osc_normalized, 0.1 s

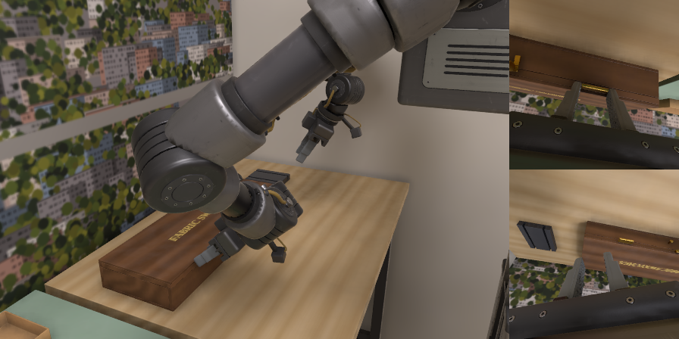R 427 -267 180, 51 1 -86, -36 91 -20, 30. L 483 118 72, 74 1 -67, -1 100 0, 40. Base. Camera 42 770 553, 42 -83 -35, -89 -45 -1

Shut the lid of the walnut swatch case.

[0.000, 0.000, 0.000, 0.000, 0.000, 0.000, 0.45, -0.001, -0.001, -0.003, 0.000, 0.000, 0.000, -0.02, 0.000, 0.000, 0.000]
